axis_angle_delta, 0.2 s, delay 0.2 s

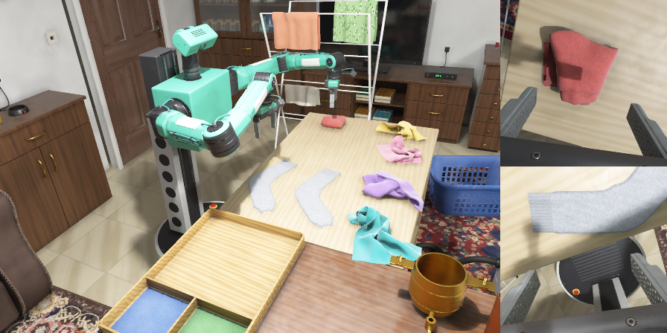R 420 -41 971, -1 0 -100, -19 -98 0, 100. L 547 488 916, 0 0 -100, 17 -99 0, 100. Base. Camera 1078 -1364 1668, -42 75 -51, 89 46 -7

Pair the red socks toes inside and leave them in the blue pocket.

right position: 0.0 0.0 0.0
left position: -0.4 0.7 -3.6; rotation: 0.02 -0.14 -0.99 2.8; gripper: 10.8
base: 0.0 0.0 0.0
